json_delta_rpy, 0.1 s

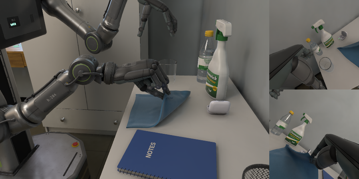R 753 -272 87, 65 9 -75, 74 11 66, 0, tips 18 43 148, 20 60 149, 8 54 75, -12 51 66, -26 49 60. L 707 44 207, 0 0 -100, -100 0 0, 114, tips 18 13 147, 25 -124 148, 5 -124 149, -15 -125 145, -33 -123 122. Camera 757 -850 364, -15 89 -42, 99 15 -4

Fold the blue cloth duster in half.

{"right": {"position": {"x": -6.5, "y": 1.4, "z": -1.0}, "rotation": {"roll": 0.4, "pitch": -0.5, "yaw": 4.0}}}
